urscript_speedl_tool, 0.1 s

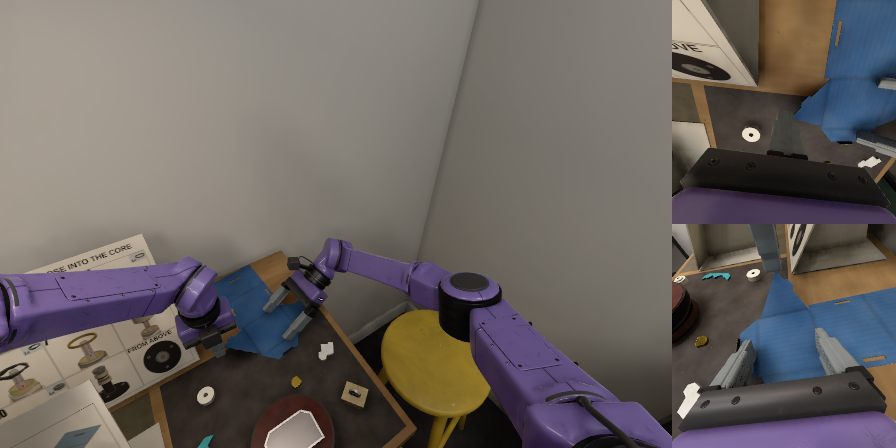R -136 645 416, -66 53 -53, -62 0 78, 84. L -247 609 327, -1 100 0, 87 1 50, 0. Base. Camera 664, 0 64 77, 100 0 0

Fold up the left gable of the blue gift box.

speedl(in_tool([0.000, 0.000, 0.000, 0.00, 0.00, 0.00]), a=5) # right
rq_move(28) # right
speedl(in_tool([0.002, 0.141, -0.043, 0.01, 0.04, -0.40]), a=5) # left
rq_move(255) # left
set_base([-0.001, 0.000, -0.01])
